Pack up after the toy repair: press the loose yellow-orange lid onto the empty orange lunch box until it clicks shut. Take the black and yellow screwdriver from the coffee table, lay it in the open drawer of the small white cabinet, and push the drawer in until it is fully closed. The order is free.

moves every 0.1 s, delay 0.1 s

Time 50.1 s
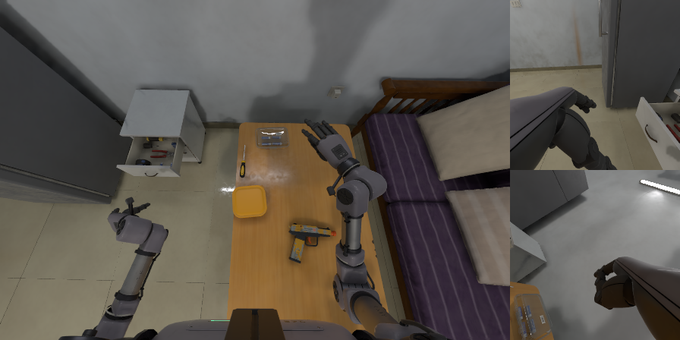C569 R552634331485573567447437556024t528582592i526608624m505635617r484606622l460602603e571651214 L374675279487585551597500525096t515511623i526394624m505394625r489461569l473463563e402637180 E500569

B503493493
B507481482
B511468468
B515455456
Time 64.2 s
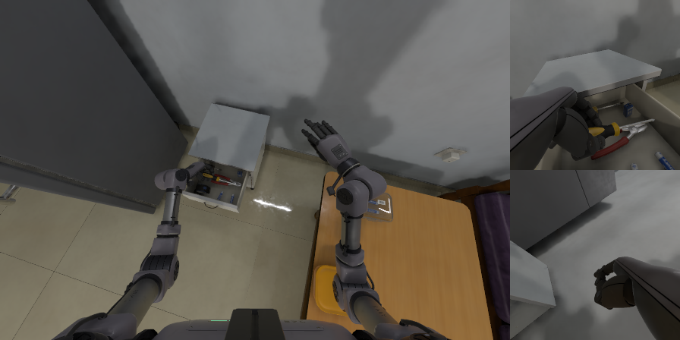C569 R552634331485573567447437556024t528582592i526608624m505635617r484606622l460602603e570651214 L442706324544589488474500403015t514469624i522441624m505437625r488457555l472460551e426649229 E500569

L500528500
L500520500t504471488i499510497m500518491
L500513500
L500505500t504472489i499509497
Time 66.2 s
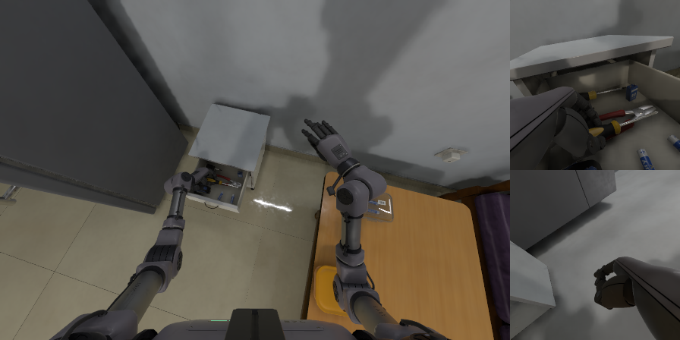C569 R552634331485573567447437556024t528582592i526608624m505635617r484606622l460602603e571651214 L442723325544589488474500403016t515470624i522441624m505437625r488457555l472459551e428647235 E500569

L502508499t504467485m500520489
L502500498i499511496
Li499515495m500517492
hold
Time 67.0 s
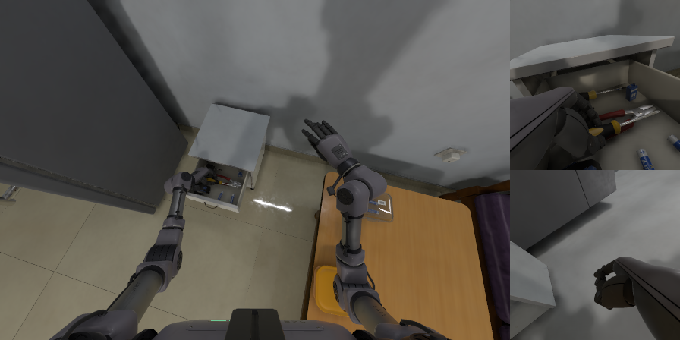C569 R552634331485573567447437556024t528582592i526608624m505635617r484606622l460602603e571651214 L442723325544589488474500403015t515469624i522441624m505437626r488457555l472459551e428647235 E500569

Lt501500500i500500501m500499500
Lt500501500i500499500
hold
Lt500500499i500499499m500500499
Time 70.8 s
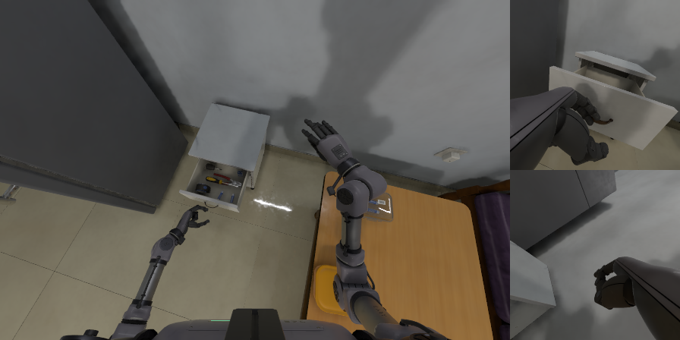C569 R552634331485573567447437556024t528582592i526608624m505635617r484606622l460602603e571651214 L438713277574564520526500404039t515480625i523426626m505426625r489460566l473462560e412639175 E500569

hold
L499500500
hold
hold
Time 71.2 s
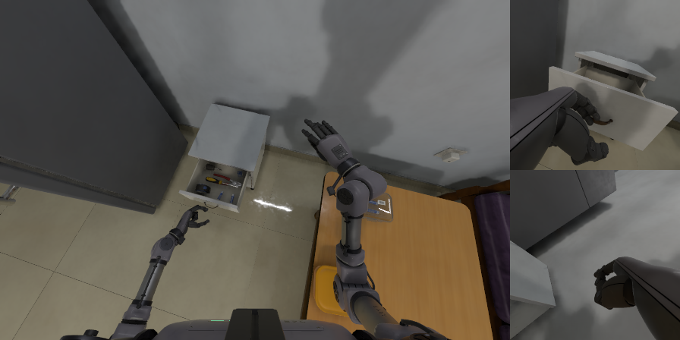C569 R552634331485573567447437556024t528582592i526608624m505635617r484606622l460602603e571651214 L438713277574564520526500404039t515480625i523426626m505426625r489460566l473462560e412639175 E500569

L500500501
hold
hold
L501500506
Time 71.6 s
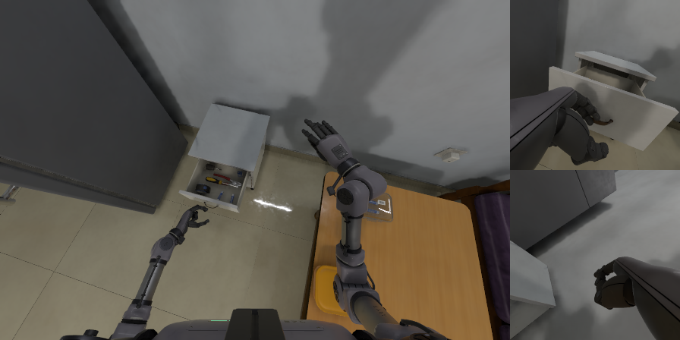C569 R552634331485573567447437556024t528582592i526608624m505635617r484606622l460602603e571651214 L438713277574564520526500404039t515480625i523426626m505426625r489460566l473462560e412639175 E500569

L503500512
L504500515
L504500513
L503500511
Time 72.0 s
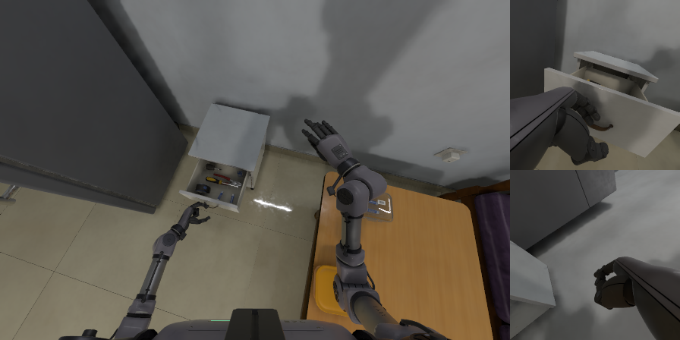C569 R552634331485573567447437556024t528582592i526608624m505635617r484606622l460602603e571651214 L439713281574564520526500403039t515480625i523426626m505426625r489460566l473462560e413641178 E500569

L502501509
L502500510
L504500513
L505500518
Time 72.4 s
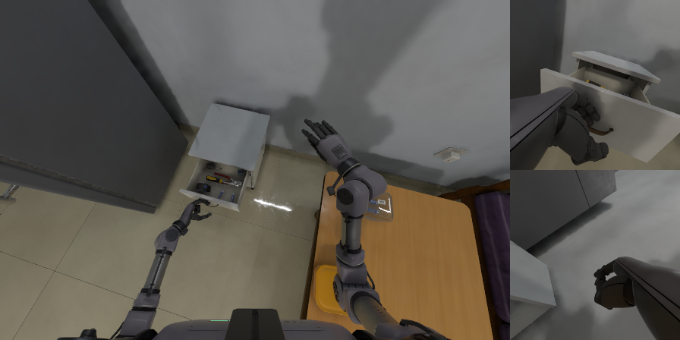C569 R552634331485573567447437556024t528582592i526608624m505635617r484606622l460602603e571651214 L440713285574564520526500404038t515480625i523428625m505428625r489460566l473462560e416643181 E500569

L506500521
L507500524500500501500i500498500
L507499528m500498501
L508499532
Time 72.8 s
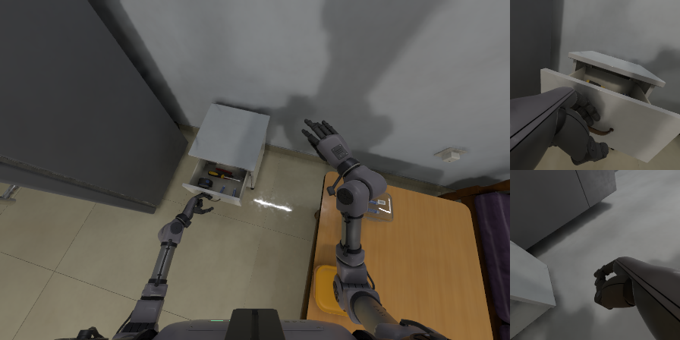C569 R552634331485573567447437556024t528582592i526608624m505635617r484606622l460602603e571651214 L442713293574565520526500404038t515480625i523428625m505428625r489460566l473462560e419646187 E500569

L509499534500500500500
L509499535i500497500m500497500
L509499535
L508499535
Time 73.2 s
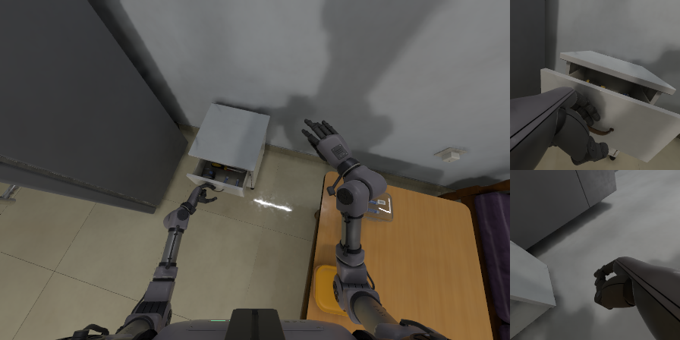C569 R552634331485573567447437556024t528582592i526608624m505635617r484606622l460602603e571651214 L446713306574564520526500404038t515480625i523427625m505427625r489460566l473462560e425650198 E500569

L508500534
L508499534
L508499533
L507499531
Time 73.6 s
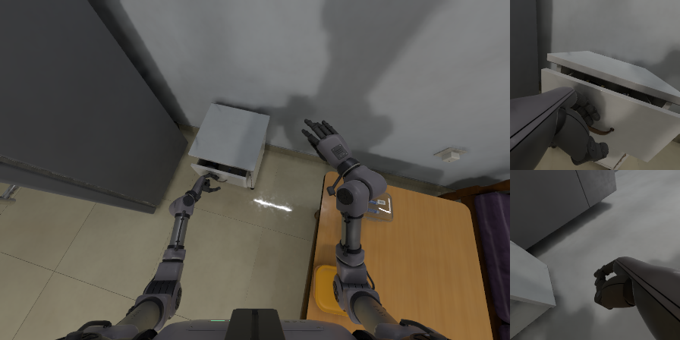C569 R552634331485573567447437556024t528582592i526608624m505635617r484606622l460602603e571651214 L449713320574564520526500404039t515480625i523427625m505426625r489460566l473462560e429652210 E500569

L506500526
L505500521
L504500516i500498501
L503500512
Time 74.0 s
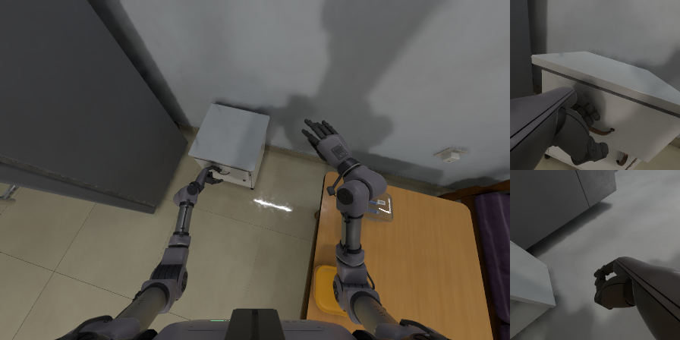C569 R552634331485573567447437556024t528582592i526608624m505635617r484606622l460602603e571651214 L452713329574564520526500404039t515480625i523426625m505426625r489460566l473462560e433651221 E500569

L502500509m500499501
hold
hold
hold
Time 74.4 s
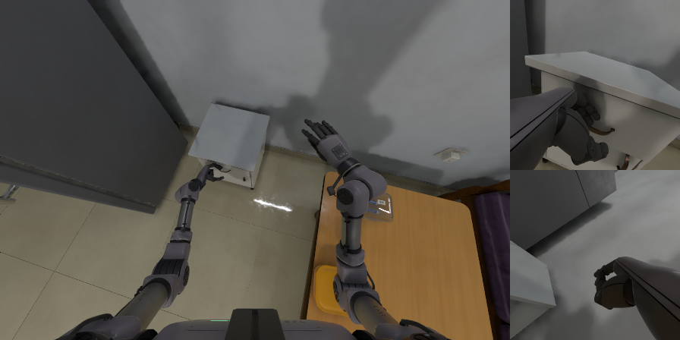C569 R552634331485573567447437556024t528582592i526608624m505635617r484606622l460602603e571651214 L453714332574565520527500404039t515480625i523426626m505426626r489460566l473462560e434651225 E500569

L500500501m500499500
L500500503i500499499
L501500505
L502499506m500499500
L502499507i500498500
L502499507
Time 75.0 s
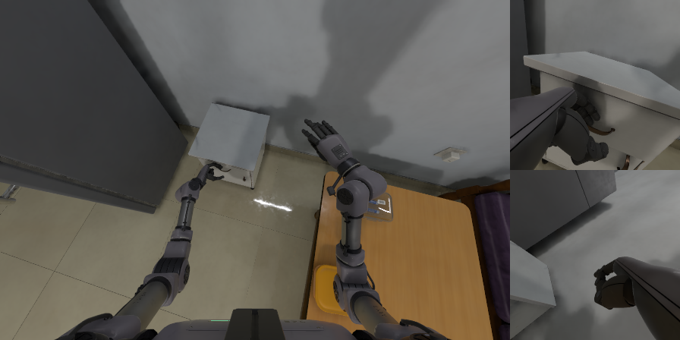C569 R552634331485573567447437556024t528582592i526608624m505635617r484606622l460602603e571651214 L453714333574565520527500404039t515480625i523427625m505426626r489460566l473462560e434651226 E500569

L502499507
L502499507
L502500506
L501500506
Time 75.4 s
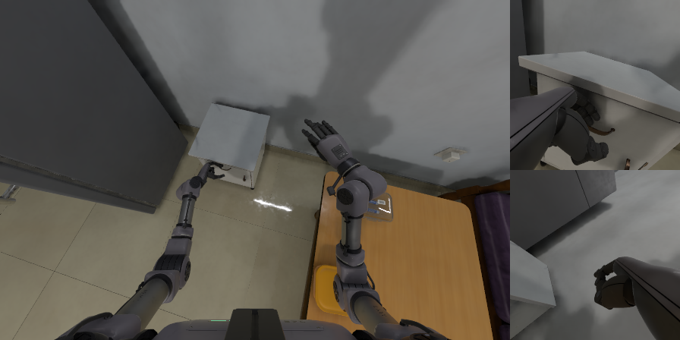C569 R552634331485573567447437556024t528582592i526608624m505635617r484606622l460602603e571651214 L453713335574565520527500404039t515480625i523427625m505426626r489460566l473462560e435650229 E500569

L501499506i500498501m500499500
L502499507m500499499
L503499508
L501499503m500497500
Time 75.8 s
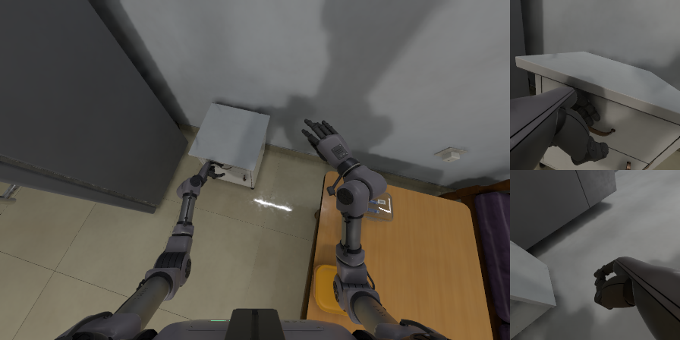C569 R552634331485573567447437556024t528582592i526608624m505635617r484606622l460602603e571651214 L454713337574565520527500404037t515480625i523428625m505428625r489460566l473462560e435650231 E500569

Li500496500m500496501
Li500496500m500496501
L501499503
hold
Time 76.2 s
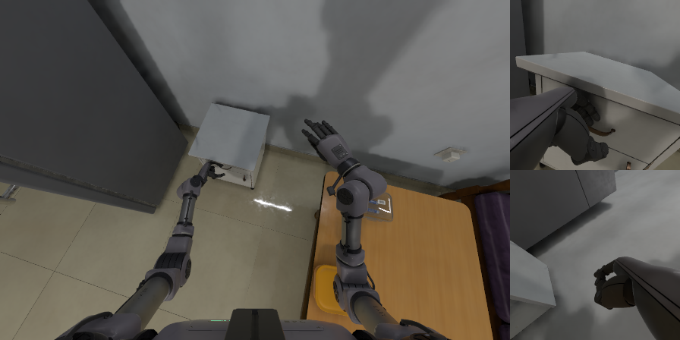C569 R552634331485573567447437556024t528582592i526608624m505635617r484606622l460602603e571651214 L454714337573565521527500404038t515480625i523428625m505428625r489460566l473462560e435650230 E500569

hold
L498499493i500495500m500496501
L495497481t500504500i501491500m500492501
L491494466t500507500i501491500m500491500
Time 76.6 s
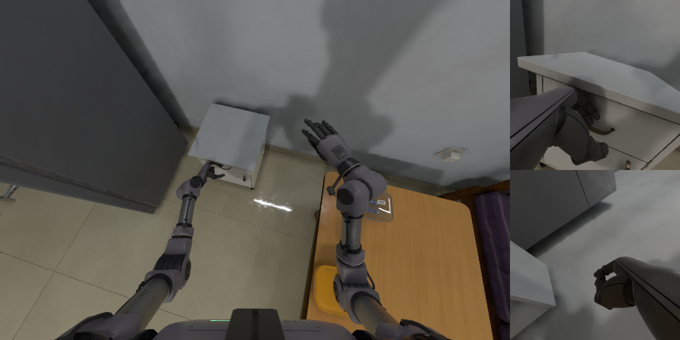C569 R552634331485573567447437556024t528582592i526608624m505635617r484606622l460602603e571651214 L453713335574565521527500404042t515480625i523423625m505424626r489460566l473462560e435650228 E500569

L489489457t500510500i501493500m500492500
L488482455t500511500i501493500m500492500
L489476460t500510500i501493500m500492500
L492477471
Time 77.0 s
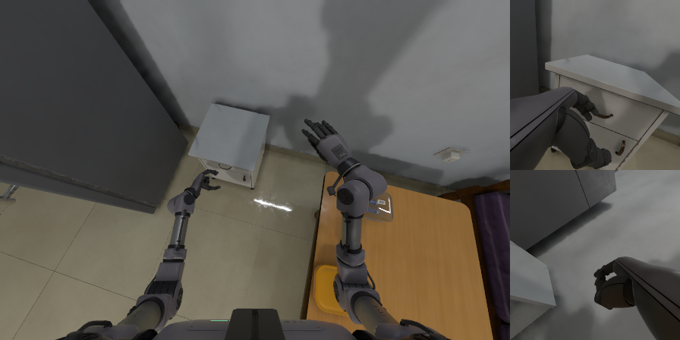C569 R552634331485573567447437556024t528582592i526608624m505635617r484606622l460602603e571651214 L449707318573565520527500404064t515492625i524413626m505413626r489460566l473462560e430652210 E500569

L495481480
L498490490
L499496496
hold
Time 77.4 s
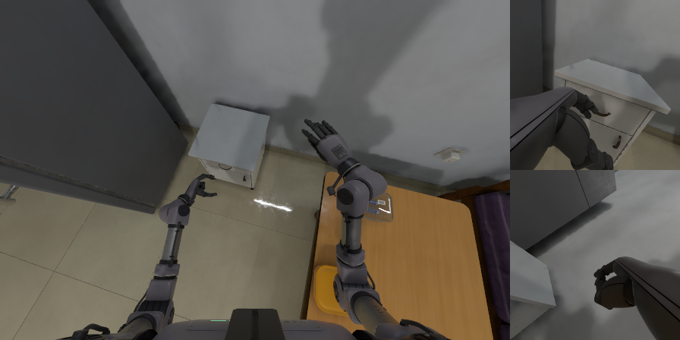C569 R552634331485573567447437556024t528582592i526608624m505635617r484606622l460602603e571651214 L447701311573565520527500404072t515497625i524410626m505409626r489460566l473462560e426650199 E500569

hold
hold
hold
hold
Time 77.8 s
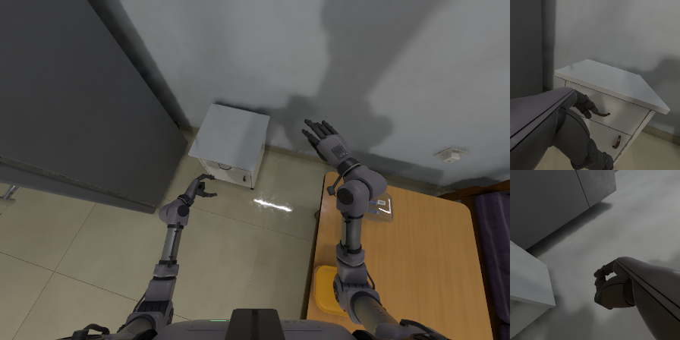C569 R552634331485573567447437556024t528582592i526608624m505635617r484606622l460602603e571651214 L447701311574565520526500404072t515497625i524410626m505409626r489460566l473462560e426650198 E500569

hold
hold
hold
hold
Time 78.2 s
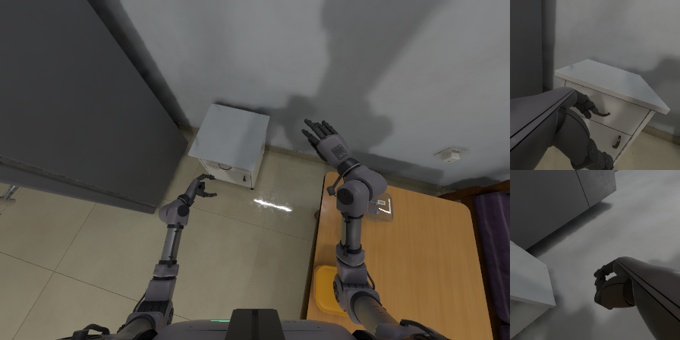C569 R552634331485573567447437556024t528582592i526608624m505635617r484606622l460602603e571651214 L447701311574565520526500404072t515497625i524410626m505409626r489460566l473462560e426650198 E500569

done
